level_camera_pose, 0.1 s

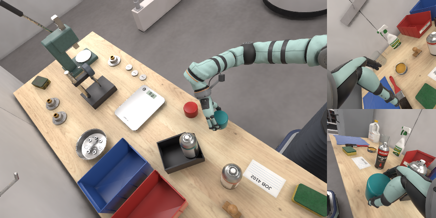R 73 738 366, 48 87 -12, -25 1 -97, 59, tips 13 5 105, 18 76 105, 3 76 105. L 326 543 30, 0 100 0, 70 0 72, 81, tips 13 10 103, 18 -89 104, 3 -90 105. Camera 835, -17 85 50, 98 20 0
R518685342548587488475501403059t500500500i500500500m500500500 L582636257500600500570500572081t500500500i500500500m500500500

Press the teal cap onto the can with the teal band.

R518682341548587487473501404044t502533494i499478498m500487498
